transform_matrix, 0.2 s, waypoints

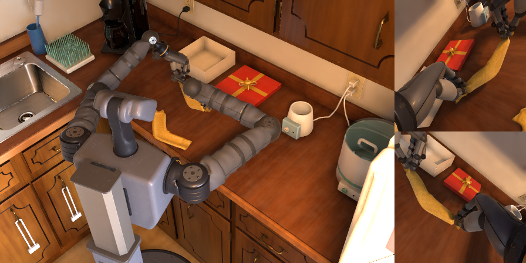R 544 -87 115, 8 10 -99, 96 -26 5, 0, tips 15 39 125, 20 51 126, 4 49 125, -13 47 122, -27 49 109. L 667 80 115, -8 -10 -99, -48 87 -4, 0, tips 16 -38 125, 22 -51 126, 4 -49 125, -12 -47 122, -28 -49 109. Camera -739 -687 1381, 63 32 -71, 40 -91 -5
right matrix: 0.253 0.964 0.083 0.544 0.960 -0.260 0.100 -0.087 0.118 0.054 -0.992 0.115; gripper: 0.000; thumb: 0.015 0.039 0.125; index: 0.020 0.051 0.126; middle: 0.004 0.049 0.125; ring: -0.013 0.047 0.122; little: -0.027 0.049 0.109
left matrix: -0.872 -0.482 -0.081 0.667 -0.475 0.875 -0.096 0.080 0.117 -0.045 -0.992 0.115; gripper: 0.000; thumb: 0.016 -0.038 0.125; index: 0.022 -0.051 0.126; middle: 0.004 -0.049 0.125; ring: -0.012 -0.047 0.122; little: -0.028 -0.049 0.109

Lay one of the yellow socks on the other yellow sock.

right matrix: 0.243 0.967 0.083 0.503 0.963 -0.250 0.101 -0.073 0.119 0.055 -0.991 0.113; thumb: 0.017 0.056 0.119; index: 0.020 0.040 0.122; middle: 0.004 0.045 0.123
left matrix: -0.867 -0.492 -0.079 0.626 -0.484 0.869 -0.101 0.096 0.118 -0.050 -0.992 0.114; thumb: 0.016 -0.056 0.118; index: 0.020 -0.041 0.122; middle: 0.004 -0.045 0.123; little: -0.028 -0.050 0.109
